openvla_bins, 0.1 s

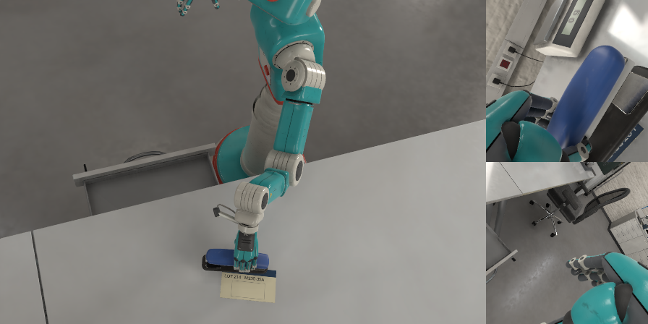R -93 -328 1165, -12 46 88, -94 22 -24, 63, tips 10 -8 81, 14 69 82, 3 70 83, -8 70 80, -19 69 68. L -9 220 1209, -8 57 81, 7 -81 58, 15, tips 10 -17 81, 13 -43 82, 3 -41 82, -8 -45 80, -18 -49 72. Camera 1978, 12 -46 -88

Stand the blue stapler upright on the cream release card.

128 128 128 128 128 128 255 128 128 128 128 128 128 128 128 128 128 128 128 128 128 128 137 137 129 128 128 126 0 128 128 128 128 128 128 128 128 128 128 128 128 128 128 128
